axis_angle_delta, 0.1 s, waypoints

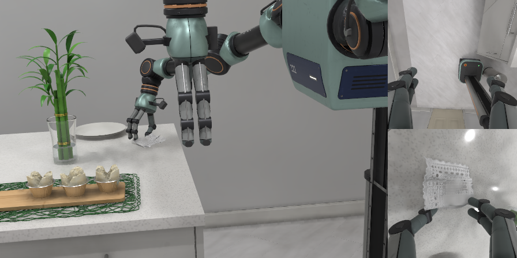R 481 -664 941, 26 30 -92, 58 71 40, 57, tips 0 -37 145, 12 37 147, -12 37 146. L 411 362 1235, 0 0 -100, 0 -100 0, 126, tips 0 75 145, 12 -74 147, -12 -74 147. Camera 485 1097 1415, -10 -96 -25, -99 12 -4

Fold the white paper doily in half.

right position: -1.7 1.3 -0.3; rotation: 0.96 -0.21 -0.19 0.6; gripper: 5.9; thumb: 0.0 -0.3 0.0; middle: 0.0 0.0 0.0
left position: 0.0 -0.1 0.0
